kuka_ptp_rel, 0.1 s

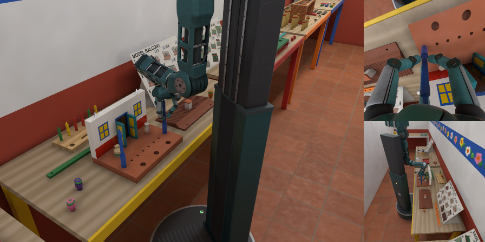R joints 70 -6 99 -36 -112 -68, 103 -237 122, 1 0 -100, 98 -18 1, 18, tips 0 -17 152, 15 9 152, -15 9 153. Torso joints 842. Base. Camera 424 821 774, -30 -79 -53, -94 35 0

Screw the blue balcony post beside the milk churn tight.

PTP_REL {A1 -0.04, A2 -0.05, A3 0.05, A4 -0.12, A5 0.26, A6 -0.37}
GRIP(19.6)
